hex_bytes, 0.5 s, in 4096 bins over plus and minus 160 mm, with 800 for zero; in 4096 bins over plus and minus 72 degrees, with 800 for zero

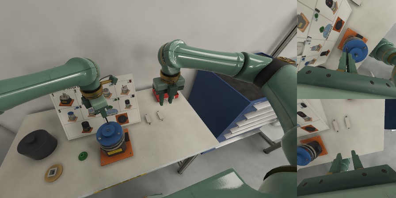R 75 370 343, 0 100 0, 96 0 29, 30. L -190 397 297, 0 100 1, 56 1 -83, 4. Base. Camera 630, 0 72 70, 100 0 0

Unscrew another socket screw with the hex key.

800800800800800800B918018068007FA7FD1D2FFF800800800
